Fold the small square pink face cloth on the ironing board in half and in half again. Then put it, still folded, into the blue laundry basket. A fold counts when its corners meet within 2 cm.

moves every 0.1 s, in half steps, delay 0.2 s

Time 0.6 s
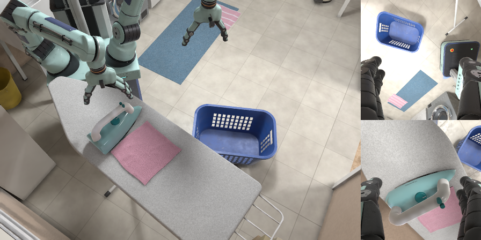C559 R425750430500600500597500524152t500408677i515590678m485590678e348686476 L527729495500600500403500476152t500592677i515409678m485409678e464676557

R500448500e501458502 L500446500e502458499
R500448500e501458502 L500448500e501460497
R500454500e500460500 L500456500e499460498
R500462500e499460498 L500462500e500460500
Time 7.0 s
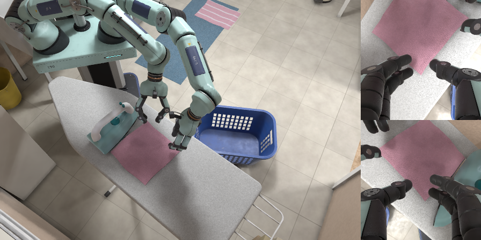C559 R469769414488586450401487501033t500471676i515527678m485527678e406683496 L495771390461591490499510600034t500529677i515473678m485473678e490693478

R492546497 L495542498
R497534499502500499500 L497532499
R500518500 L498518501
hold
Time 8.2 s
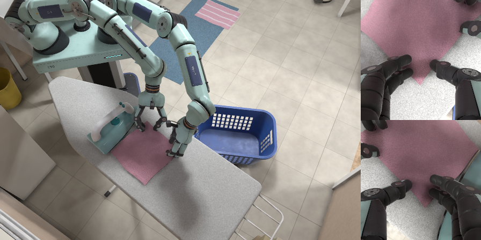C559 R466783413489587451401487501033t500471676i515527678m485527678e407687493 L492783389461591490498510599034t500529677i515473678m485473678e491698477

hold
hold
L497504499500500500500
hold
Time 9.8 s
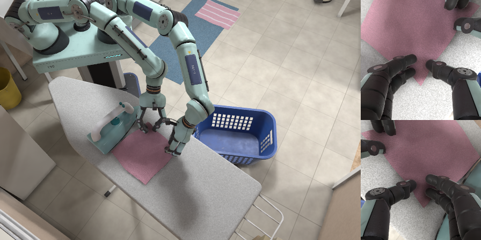C559 R467783412489587451402483492015t500481677i515517678m485520678e407688491 L491783390461591489506514599017t500520677i515483678m485478679e492696478

R500508496503490507500t500507499i500495500m500493499 L497506504495512498500t500493499i500505500m500507499
R502508495502488508500t500507499i500495500m500496499 L497504504495512498500t500493499i500505500m500508499
R503508496502486508500t500507499i500494500m500499499 L499504503495516498500i500505500
R501506497503486510500t500506500i500494500 L499506503495516498500t500494500i500506500m500507500
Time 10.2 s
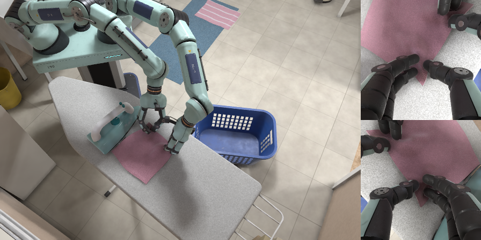C559 R468783411488587451404478484005t500486677i515512678m485516679e407690490 L490783390461591489515518597006t500515677i515489678m485483679e493695480

R498506496503490505500t500506500i500494500 L498506501497510499500t500495500i500506500m500507499
R499506498501496502500t500501499i500499499m500499500 Lt500495500m500502499
Rt500508496i500493497m500492498 Lt500498499i500502499m500504498
Rt500515492i500487494m500486495 Lt500491496i500507497m500510497
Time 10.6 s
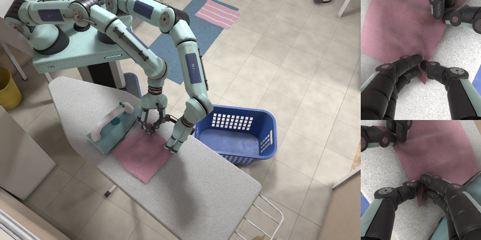C559 R469783411489587451406474476000t500492677i515506679m485516678e407690489 L490783391461591489523521595000t500509677i515495679m485487679e493695480

R497504499t500520489i500483492m500482493 Lt500484492i500513494m500516495
Ri500485493 Lt500480489i500516492m500519492e509510505
L499506503
Rt500518491 L499506503501500502500m500518492e515516508
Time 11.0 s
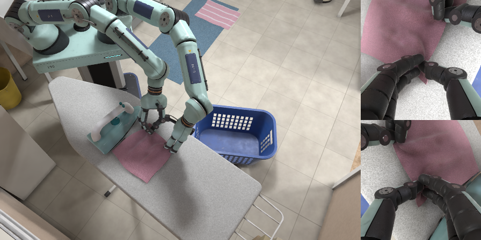C559 R469783411488587451406474476000t500495675i515504677m485514678e407691489 L490783391461591489523521595000t500505676i515498678m485489679e493695480

Le518520509
Le517522507
Lt500483491e514520506
Le514522506
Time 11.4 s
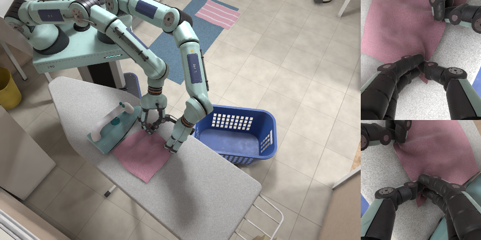C559 R469783411488587451407474476000t500495675i515504677m485514678e407691489 L490783391460591489523522595000t500505675i515498678m485489678e496698482

Le515524508
R500498500 L500498504503500501500
R501482502496500497500 L503484505504500503500
R503460507495500494500 L507462505505500506500
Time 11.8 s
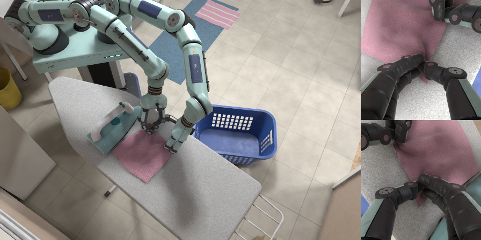C559 R469783411488587451407474476000t500495675i515504677m485514678e407690489 L490783391460591489523521595000t500504675i515498678m485490678e500702483

R510436511494500492500 L512438510508500507500
R519422511492500493500 L520424510507498505500m500510495
R532414511495498494500 L534414510502496504500
R545410511496496495500 L548410512499496503500
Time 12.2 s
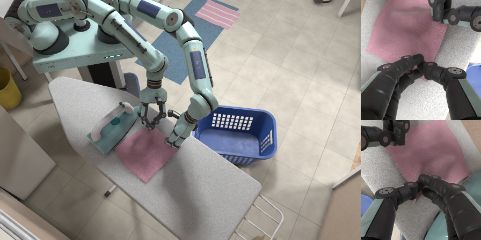C559 R470773412492585448405477477000t500495676i515504677m485513678e406684493 L492773393457590493522518596000t500504675i515497678m485496676e498700483

R552410510 L554412516497496499500t500501500i500499499m500497501
R551414509499496498500 L552414515496494497500
R545418509499496498500 L547416515496494497500t500499499i500501498m500499500e496482502
R536420514498496496500 L536420516496496497500t500493497i500506497m500505498e499488503
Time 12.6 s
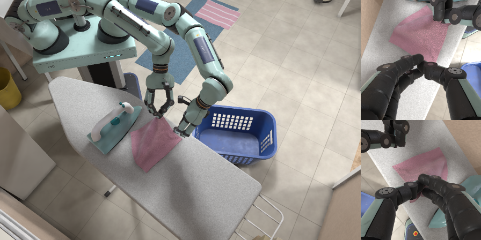C559 R480754415496584446405479475000t500495676i515504677m485513678e406682495 L502754396456589490519520596000t500504675i515496678m485495676e497694484

R528428516497496495500 L526428516496498497500t500495498i500504498m500503499e497478508
R513440509496496495500 L514440511496498497500t500501500i500501500m500499501e494476510
R495464494497498499500 L493464495496498497500t500503501i500498501m500497501
R481496478501502502500 L479496479497498499500t500503501
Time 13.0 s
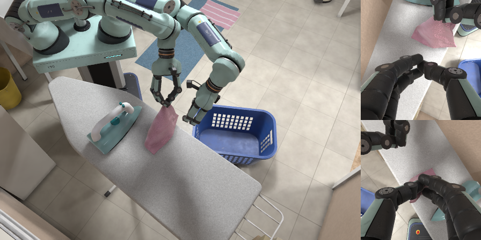C559 R488737418500583444406482472000t500495676i515504677m485513678e407686494 L510737399459590485516523596000t500504675i515495677m485495677e496689486

R475528468502504504500 L474528468
R474546468503502505500 L473548467501500502500t500502500
R474556468502502504500 L472556469503502501500t500502500
R471558467502502504500 L472558469
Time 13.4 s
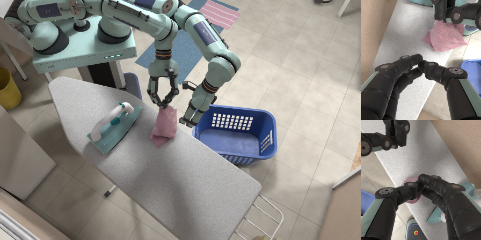C559 R484738413498583445406480473000t500495676i515504677m485513678e406684493 L505738394459590484515524596000t500505675i515495678m485493677e495688485

R470556466 L470556466500500500500
R470554466503502501500 L469554464
R466552463 L466552461497498499500t500501500
R465546464500500500500 L466546463i500499500m500501500
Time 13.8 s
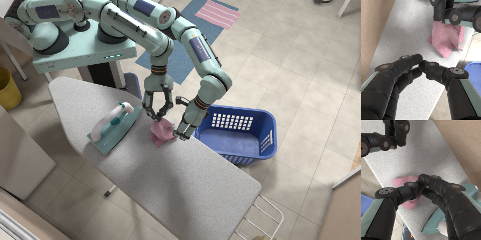C559 R478750406496584446406478474000t500495676i515504677m485513678e405684489 L500751387459590485516523596000t500507675i515495678m485492677e492696479

R473532471 L474534470497498499500
R482520482 L483520479
R492510493 L491510491
hold
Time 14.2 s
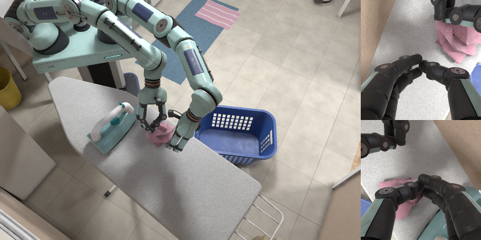C559 R471759398495584446406478474000t500495676i515504677m485513678e403684486 L493760380459590484515524596000t500507675i515494678m485493677e489701474

Lm500501500
L500498500498500501500t500499500
Li500501500
hold
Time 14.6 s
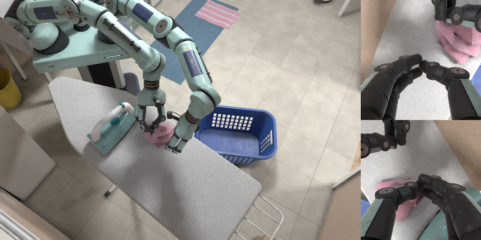C559 R471760398495584446406478474000t500495676i515504677m485513678e403684485 L493760379459590483515524596000t500507675i515494678m485493677e488702473

hold
R501482502497500499500 L513494505498496505500t500499500
R504464503496502497500 L529488510496488511500t500505501i500495500m500495500
R507444510494502496500 L547482519493480517500t500517502i500483501m500484501
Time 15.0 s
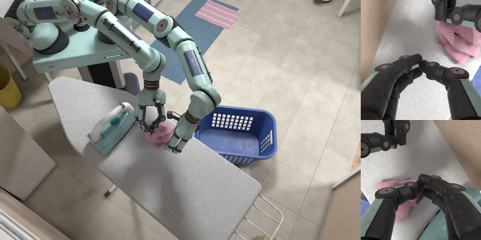C559 R471760398495584446406478474000t500495676i515504677m485513678e403684485 L493760379459589483514525596000t500507675i515494678m485493678e489702474

R511432513490502498500 L557478526492476524500t500526502i500477501m500476501
R511430513488502497500 L560478531492474529500t500522501i500481500
R511440513487504495500 L554480534490474529500i500486500m500486500
R511444513487504495500 L550484538491474531500e571512577
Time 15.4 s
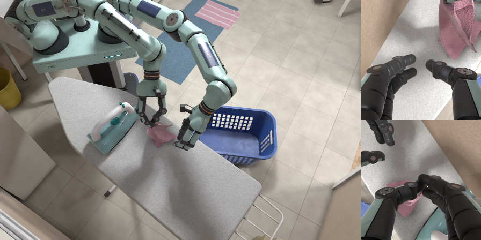C559 R473747400497581441405479477000t500495676i515504677m485513678e402679489 L503756383450582471496531595026t500526677i515477679m485476678e498701482

R511446514488502497500 L548484543493476532500i500496500
R512448516488502494500 L545490547493476532500
R511450514487504495500 L540492550494478534500
R511450514487504495500 L536492556492480535500
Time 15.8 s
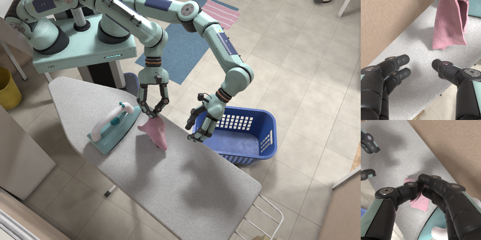C559 R475735403498575434404481480000t500495676i515504677m485513678e402675496 L513752392440567456471532590044t500534677i515468679m485467678e511703498

R513454514487502495500 L531496558493480537500
R513456514487502495500 L523498562495480536500
R512458516487502495500 L514498565495482536500
R511462514487502495500 L507500565496484538500e530536594
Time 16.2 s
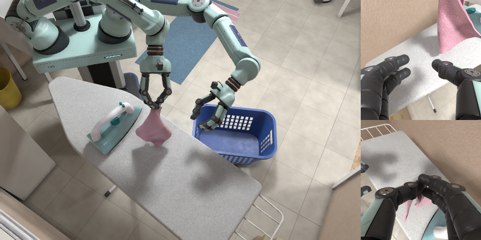C559 R478724405500568427403483484000t500495676i515504677m485513678e402672502 L520751404433548443449526582044t500534677i515467678m485467678e522707517

R511464514488502493500 L500504569497486539500
R511470513488502493500 L493504572495488540500
R511474513487502495500 L487502573496488538500
R510480511489502496500 L485502561497492530500
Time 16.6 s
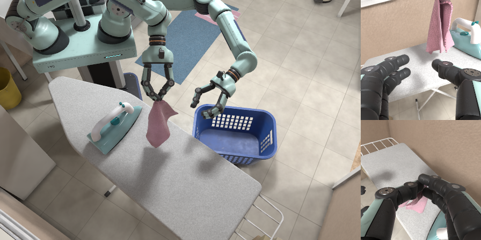C559 R481716408502561421402487487000t500495676i515504677m485513678e402670507 L521750418431527433434512574044t500534677i515467678m485467678e528713538

R509486509494500496500 L488502544497496521500
R501492502496500497500e496496502 L493504521497498512500
Re496496497 L496500506
L498500501
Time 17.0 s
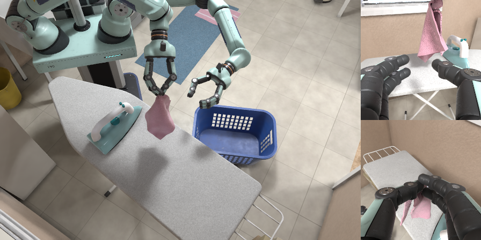C559 R483712411503556417401489489000t500495676i515504677m485513678e403670512 L518750429431512428428501569044t500534677i515467678m485467678e529719556

hold
hold
hold
hold
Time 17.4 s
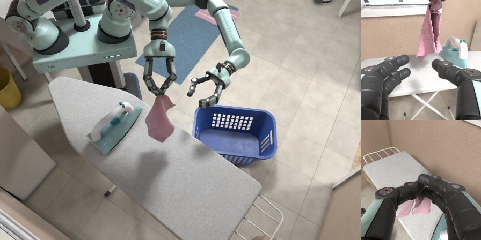C559 R482712411503556417401489489000t500495676i515504677m485513678e403670512 L518750430431510428428500569044t500534677i515467678m485467678e529720557

R500500500
hold
hold
hold
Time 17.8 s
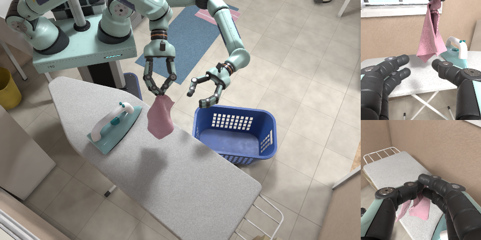C559 R482712411503556417401489489000t500495676i515504677m485513678e403670512 L518750430431510429428500570044t500534677i515467678m485467678e529720557

hold
hold
hold
hold
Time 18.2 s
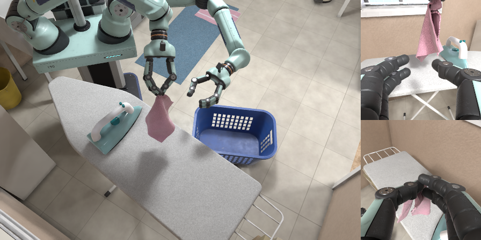C559 R482712411503556417401489489000t500495676i515504677m485513678e403670512 L518750430431510429428500570044t500534677i515467678m485467678e529720557

hold
hold
hold
hold
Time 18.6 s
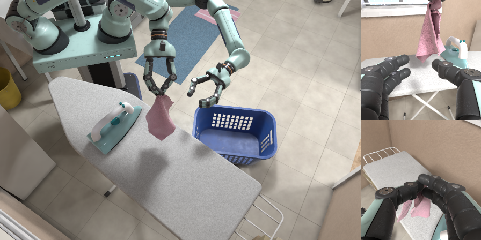C559 R482712411503556417401489489000t500495676i515504677m485513678e403670512 L518750430431510429428500570044t500534677i515467678m485467678e529720557

hold
hold
hold
hold
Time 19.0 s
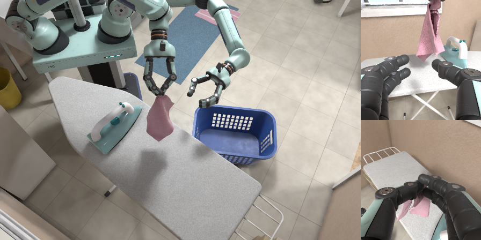C559 R482712411503556417401489489000t500495676i515504677m485513678e403670512 L518750430431510429428500570044t500534677i515467678m485467678e529720557

hold
hold
hold
hold
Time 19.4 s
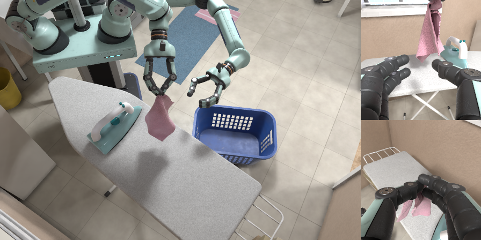C559 R482712411503556417401489489000t500495676i515504677m485513678e403670512 L518750430431510429428500570044t500534677i515467678m485467678e529720557

hold
hold
hold
hold
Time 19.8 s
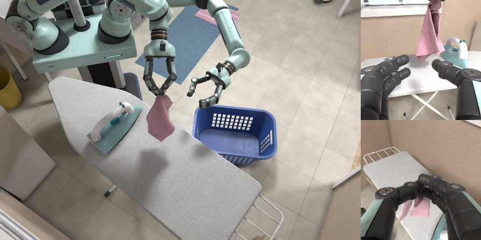C559 R482712411503556417401489489000t500495676i515504677m485513678e403670512 L518750430431510429428500570044t500534677i515467678m485467678e529720557

hold
hold
hold
hold
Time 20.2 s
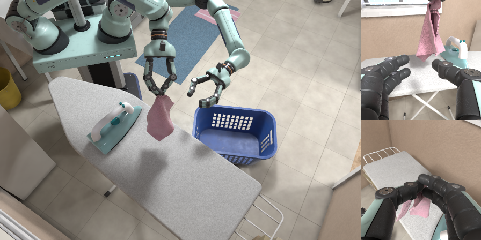C559 R482712411503556417401489489000t500495676i515504677m485513678e403670512 L518750430431510429428500570044t500534677i515467678m485467678e529720557

hold
hold
hold
hold
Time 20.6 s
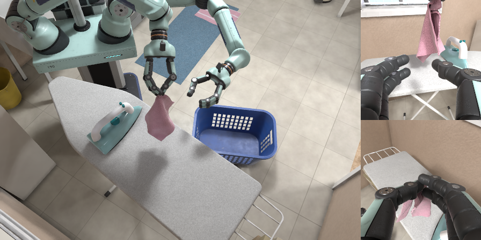C559 R482712411503556417401489489000t500495676i515504677m485513678e403670512 L518750430431510429428500570044t500534677i515467678m485467678e529720557

hold
hold
L481492502505500496500t500496500i500504500m500504500
L460484504509500491500t500497499i500502499m500502499
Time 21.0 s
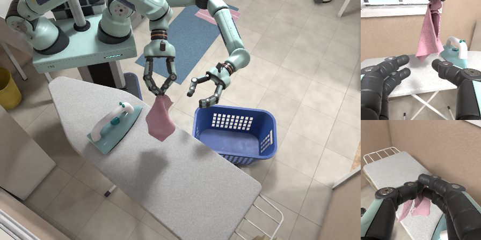C559 R482712411503556417401489489000t500495676i515504677m485513678e403670512 L518750430431510429428500570044t500534677i515467678m485467678e529720557

L442476504512500488500t500492498i500506499m500506499
L435476503514500487500t500498500i500502500m500502500
L437482493517500485500t500497500i500503500m500502500e486426503
L441490484516500483500t500502501i500500501
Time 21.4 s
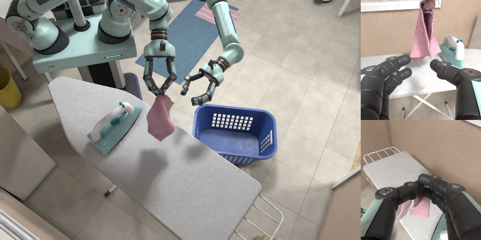C559 R482712411503556417401489489000t500495676i515504677m485513678e403670512 L509747430432520430428500570035t500529676i515471678m485470678e528711559

L448498474513500485500
L458508469510500488500i500499500
L467512469508502494500
L473514473
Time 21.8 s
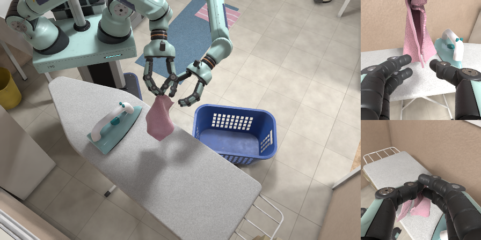C559 R482712410503556417401489489000t500495676i515504677m485513678e403670512 L497746426435534432428500569035t500529677i515472679m485471678e525697557

L478510477
L481510485
L488506490
hold
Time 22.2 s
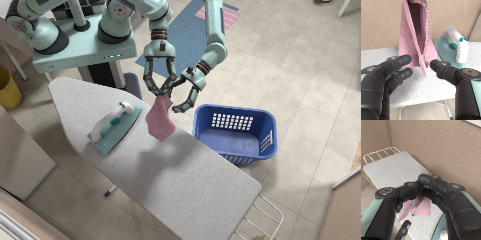C559 R482712411503556417401489489000t500495676i515504677m485513678e403670512 L492749420435537434429500570036t500530677i515472678m485471678e525695550

hold
hold
hold
Lt500499500
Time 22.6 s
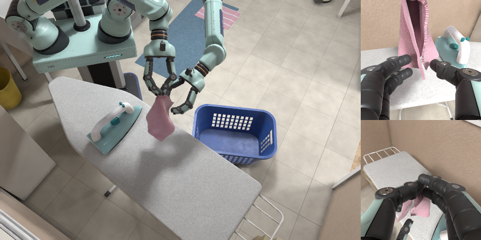C559 R482712411503556417401489489000t500495676i515504677m485513678e403670512 L491750419435537434429500570036t500530677i515472678m485471678e525696549

Lt500496500i500504500m500503500
Lt500495500i500505500m500504500
Lt500495500i500505500m500504500
Lt500495500i500505500m500504500
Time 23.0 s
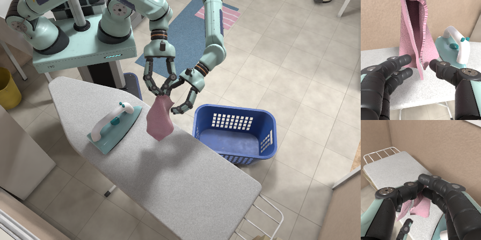C559 R482712411503556417401489489000t500495676i515504677m485513678e403670512 L491750419435537434429500570032t500528677i515473678m485472678e525696549

Lt500495500i500505500m500504500
Lt500495500i500505500m500504500
Lt500495500i500505500m500504500
Lt500495500i500505500m500504500
